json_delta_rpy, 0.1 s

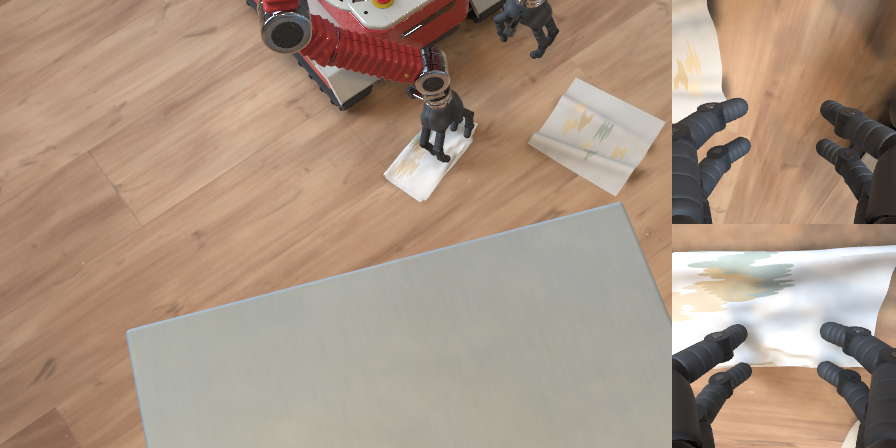R 466 -89 21, 23 6 -97, -27 96 0, 57, tips 18 -36 147, 18 37 147, -18 36 146, -18 -37 147. L 429 130 172, 0 0 -100, -95 -31 0, 57, tips 18 36 147, 18 -37 147, -18 -37 146, -18 37 146. Camera 1357 -884 2164, -37 20 -91, 58 81 -6

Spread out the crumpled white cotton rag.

{"right": {"position": {"x": 2.1, "y": -1.0, "z": 0.2}, "rotation": {"roll": 0.0, "pitch": -0.1, "yaw": -1.5}, "grip": 0.46}}
